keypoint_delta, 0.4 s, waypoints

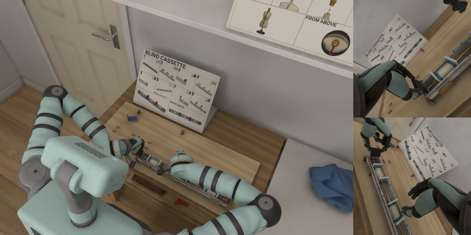R 14 1000 546, 0 100 0, 8 0 100, 30, tips 13 18 104, 18 60 105, 4 61 105. L -162 1037 644, 8 99 13, -51 15 -85, 16, tips 13 -20 104, 12 -59 105, 5 -38 52. Base. Camera 1128, 0 78 62, 100 0 0

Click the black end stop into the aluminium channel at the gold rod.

R500500500500500496500500505t500500500i500500500m500500500 L500506500505497509490502483t501482495i503518495m500500501 B500500500
